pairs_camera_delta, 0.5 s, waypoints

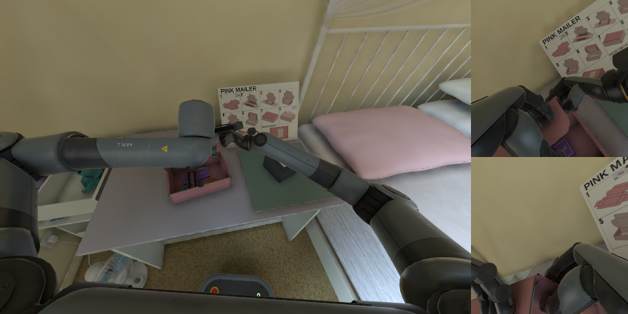R -98 -59 637, -93 38 2, -28 -72 63, 13, tips 15 31 124, 25 61 125, 6 61 125, -14 63 121. L -80 -32 541, 6 64 77, 27 73 -63, 47, tips 17 -15 124, 26 -78 125, 6 -78 124, -15 -79 121. Base. Head 3 48. Camera 1365, 0 -67 -74

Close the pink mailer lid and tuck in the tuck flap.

R: position x=+0 y=-1 z=+0 rotation rx=-0.3 ry=+0.1 rz=+0.1 grip=-13 thumb thumb_x=+6 thumb_y=+10 thumb_z=-2 index index_x=+0 index_y=+0 index_z=+0 middle middle_x=+0 middle_y=+0 middle_z=+0 ring ring_x=+1 ring_y=-7 ring_z=-3 | L: position x=-1 y=+3 z=+4 rotation rx=-0.5 ry=+0.1 rz=-0.2 grip=+1 thumb thumb_x=+0 thumb_y=+0 thumb_z=+0 index index_x=+0 index_y=+0 index_z=+0 middle middle_x=+0 middle_y=-1 middle_z=+1 ring ring_x=+0 ring_y=+1 ring_z=+0 | base forward=+0 left=+0 turn_left=+0.0 | head pan=+0.2 tilt=+0.0
